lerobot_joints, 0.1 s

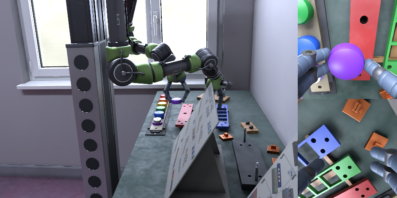R joints -26 -8 105 22 -63 146, 421 -22 117, 0 1 -100, -56 -83 -1, 64, tips 0 -41 146, 12 40 146, -12 40 147. L joints -46 -38 126 -28 -57 -134, 250 108 116, 0 0 -100, 99 -14 0, 44, tips 0 30 145, 12 -31 146, -12 -30 146. Torso joints 708. Base. Camera 348 -1304 557, -16 94 -29, 99 15 -5
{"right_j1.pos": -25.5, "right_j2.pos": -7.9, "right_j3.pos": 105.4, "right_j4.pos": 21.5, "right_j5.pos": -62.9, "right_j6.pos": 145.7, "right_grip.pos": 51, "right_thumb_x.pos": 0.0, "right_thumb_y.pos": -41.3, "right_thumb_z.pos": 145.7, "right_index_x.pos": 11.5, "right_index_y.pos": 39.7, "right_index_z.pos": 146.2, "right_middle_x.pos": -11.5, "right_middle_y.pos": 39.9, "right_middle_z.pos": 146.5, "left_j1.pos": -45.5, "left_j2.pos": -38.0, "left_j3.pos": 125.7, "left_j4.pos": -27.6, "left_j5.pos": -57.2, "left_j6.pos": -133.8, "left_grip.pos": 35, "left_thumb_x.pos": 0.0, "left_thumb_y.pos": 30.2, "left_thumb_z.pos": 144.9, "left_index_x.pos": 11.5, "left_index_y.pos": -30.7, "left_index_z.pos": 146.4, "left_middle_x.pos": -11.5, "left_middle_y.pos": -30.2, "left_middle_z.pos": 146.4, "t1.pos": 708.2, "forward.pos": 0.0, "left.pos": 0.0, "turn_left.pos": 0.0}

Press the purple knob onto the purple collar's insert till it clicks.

{"right_j1.pos": -26.1, "right_j2.pos": -7.9, "right_j3.pos": 105.5, "right_j4.pos": 20.9, "right_j5.pos": -62.8, "right_j6.pos": 146.4, "right_grip.pos": 51, "right_thumb_x.pos": 0.0, "right_thumb_y.pos": -41.3, "right_thumb_z.pos": 145.7, "right_index_x.pos": 11.5, "right_index_y.pos": 40.0, "right_index_z.pos": 146.2, "right_middle_x.pos": -11.5, "right_middle_y.pos": 39.9, "right_middle_z.pos": 146.6, "left_j1.pos": -44.8, "left_j2.pos": -38.6, "left_j3.pos": 125.9, "left_j4.pos": -27.4, "left_j5.pos": -56.3, "left_j6.pos": -134.2, "left_grip.pos": 23, "left_thumb_x.pos": 0.0, "left_thumb_y.pos": 16.2, "left_thumb_z.pos": 141.7, "left_index_x.pos": 11.5, "left_index_y.pos": -19.1, "left_index_z.pos": 144.4, "left_middle_x.pos": -11.5, "left_middle_y.pos": -18.6, "left_middle_z.pos": 143.6, "t1.pos": 708.2, "forward.pos": 4.4, "left.pos": -12.0, "turn_left.pos": 0.0}
